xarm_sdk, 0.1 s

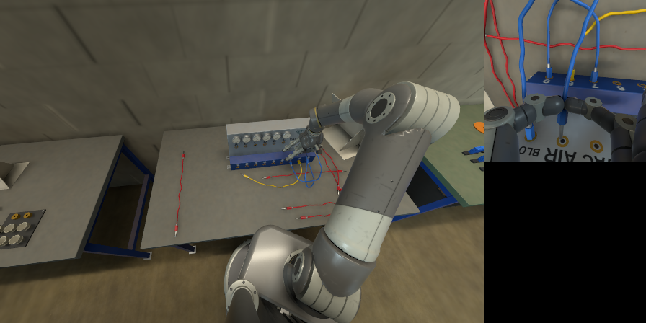R 662 75 956, 12 -8 -99, -49 86 -13, 0, tips 0 -14 158, 30 117 164, 0 9 160, -30 117 163. Base. Head 24 56. Camera 5 185 1697, 51 22 -83, 40 -92 0
arm.set_servo_cartesian([661.5, 74.6, 956.1, -172.7, 3.5, -149.7])
arm.set_gripper_position(1)
arm.move_thumb(0.0, -14.1, 158.1)
arm.move_index(30.3, 116.9, 163.7)
arm.move_middle(0.0, 9.4, 160.1)
arm.move_ring(-30.3, 117.0, 163.3)
base.move(0.0, 0.0, 0.0)
head.move(23.6, 56.5)

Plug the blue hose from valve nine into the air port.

arm.set_servo_cartesian([661.4, 74.7, 954.9, -172.7, 3.1, -149.4])
arm.set_gripper_position(0)
arm.move_thumb(0.0, -10.7, 155.8)
arm.move_index(30.3, 120.5, 160.6)
arm.move_middle(0.0, 4.2, 157.1)
arm.move_ring(-30.3, 117.1, 163.3)
